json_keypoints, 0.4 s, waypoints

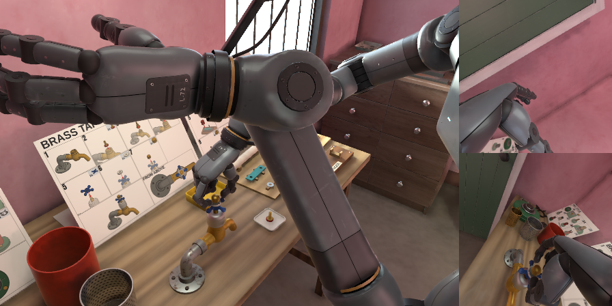R 549 -80 171, -1 0 -100, 76 65 0, 15, tips 17 25 108, 26 68 109, 6 44 73, -13 41 66. L 622 244 624, 93 -33 17, -33 -94 -2, 96, tips 17 13 122, 29 -106 123, 6 -107 125, -18 -107 121. Base. Camera 408 544 721, 14 -82 -55, -98 -17 0
{"right": {"points": [550.5, -80.8, 290.9, 536.3, -91.7, 171.0, 562.6, -69.0, 170.9], "thumb": [17.2, 24.7, 107.6], "index": [25.9, 67.9, 109.2], "middle": [5.6, 44.0, 73.5], "ring": [-13.1, 40.5, 65.8]}, "left": {"points": [510.3, 283.6, 603.9, 602.4, 189.3, 623.4, 641.0, 298.7, 625.5], "thumb": [16.8, 12.6, 122.0], "index": [29.1, -106.0, 123.5], "middle": [5.6, -106.9, 124.6], "ring": [-18.0, -107.0, 121.0]}, "base": [0.0, 0.0, 0.000]}

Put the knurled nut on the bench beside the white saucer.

{"right": {"points": [549.6, -82.1, 291.4, 535.5, -79.1, 171.5, 563.1, -83.4, 171.4], "thumb": [17.2, 29.7, 107.6], "index": [24.9, 62.9, 109.2], "middle": [5.6, 44.1, 74.8], "ring": [-13.2, 40.6, 66.1]}, "left": {"points": [510.1, 284.1, 603.8, 602.2, 189.7, 623.4, 640.7, 299.1, 625.5]}}
